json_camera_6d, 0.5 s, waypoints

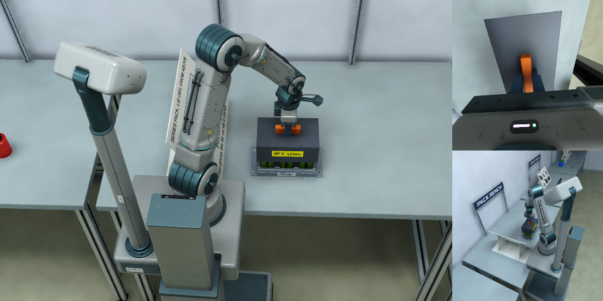R 198 -69 1932, 5 62 79, -6 79 -61, 18. Base. Camera 1660, -5 -62 -79
{"arm": {"position": [0.198, -0.069, 1.932], "rotation": [0.997, 0.021, -0.078, -0.065, 0.787, -0.614], "gripper": 0.018}, "base": [0.000, 0.000, 0.000]}

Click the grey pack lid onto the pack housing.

{"arm": {"position": [0.200, -0.048, 1.961], "rotation": [0.997, 0.022, -0.079, -0.065, 0.787, -0.613], "gripper": 0.000}, "base": [0.000, 0.000, 0.000]}
